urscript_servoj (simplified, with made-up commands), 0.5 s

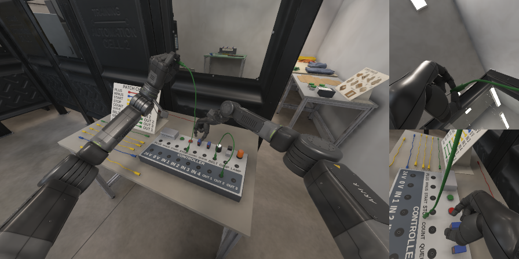R joints 84 19 -80 54 103 -56 -6, 630 -25 934, -22 27 -94, 77 64 0, 17, tips 15 24 125, 15 69 126, 7 44 74, -10 40 66, -22 39 59. L joints 72 24 -50 69 25 42 16, 643 55 1294, 68 -66 32, 50 10 -86, 0, tips 18 -35 106, 19 -56 108, 6 -45 63, -10 -43 56, -22 -41 51. Torso joints 279. Base. Head 0 34. Camera 109 0 1382, 79 0 -61, 0 -100 0
right: servoj([1.4709, 0.3270, -1.3992, 0.9395, 1.8031, -0.9717, -0.1085])
right: rq_move(209)
right: set_thumb([0.015, 0.024, 0.125])
right: set_index([0.015, 0.069, 0.126])
right: set_middle([0.007, 0.044, 0.074])
right: set_ring([-0.010, 0.040, 0.066])
right: set_little([-0.022, 0.039, 0.059])
left: servoj([1.2518, 0.4208, -0.8688, 1.1963, 0.4440, 0.7353, 0.2813])
left: rq_move(255)
left: set_thumb([0.018, -0.035, 0.106])
left: set_index([0.019, -0.056, 0.108])
left: set_middle([0.006, -0.045, 0.063])
left: set_ring([-0.010, -0.043, 0.056])
left: set_little([-0.022, -0.041, 0.051])
set_torso([0.279])
set_base([0.000, 0.000, 0.0000])
set_head([-0.0013, 0.6014])

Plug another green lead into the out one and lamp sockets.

right: servoj([1.3864, 0.3998, -1.3927, 1.0892, 1.7843, -0.8149, 0.1716])
right: rq_move(246)
right: set_thumb([0.015, 0.032, 0.124])
right: set_index([0.016, 0.061, 0.125])
right: set_ring([-0.010, 0.041, 0.065])
right: set_little([-0.021, 0.039, 0.059])
left: set_thumb([0.020, -0.050, 0.099])
left: set_index([0.022, -0.040, 0.098])
left: set_middle([0.006, -0.045, 0.064])
left: set_little([-0.021, -0.041, 0.051])
set_base([0.000, 0.000, 0.0001])
set_head([-0.0028, 0.6013])
